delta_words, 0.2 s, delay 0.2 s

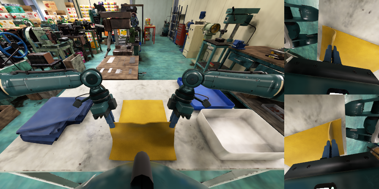R 129 363 234, -21 94 -28, 0 -28 -96, 4. L -128 361 231, 21 94 -28, 0 28 96, 4. Base. Head 0 40. Camera 499, 0 64 77, 100 0 0

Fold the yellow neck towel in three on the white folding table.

R right 2 down 28 away 25 tipnear 8 close 1 L right 1 down 29 away 26 tipnear 8 open 2 E501500
